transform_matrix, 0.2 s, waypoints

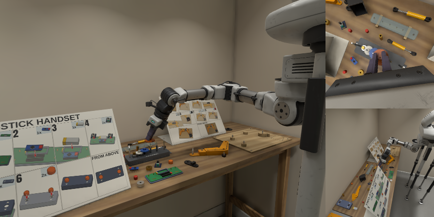R 679 354 104, 40 30 -87, 61 -79 0, 12. Base. Camera -87 680 379, 87 -46 -17, -47 -88 -3
matrix: 0.686 0.610 0.396 0.679 0.530 -0.793 0.302 0.354 0.498 0.003 -0.867 0.104; gripper: 0.012
base: 0.000 0.000 0.000

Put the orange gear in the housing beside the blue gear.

matrix: 0.686 0.611 0.396 0.679 0.530 -0.792 0.303 0.354 0.499 0.002 -0.867 0.099; gripper: 0.000
